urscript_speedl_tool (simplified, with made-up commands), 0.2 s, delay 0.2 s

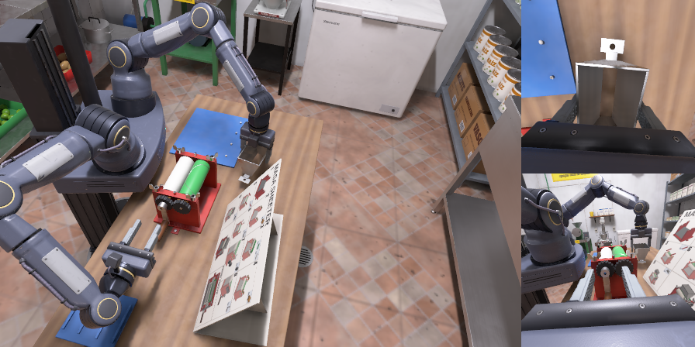R -232 772 497, 23 0 97, 97 0 -23, 45. L 53 857 878, 0 100 0, 92 0 -40, 83. Base. Camera 933, 6 73 68, 100 -8 0

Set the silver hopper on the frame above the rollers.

right: speedl(in_tool([0.000, 0.000, 0.000, 0.00, 0.00, 0.00]), a=5)
right: rq_move(151)
left: speedl(in_tool([-0.024, -0.007, -0.121, 0.00, 0.00, 0.00]), a=5)
left: rq_move(75)
set_base([0.000, 0.000, 0.00])
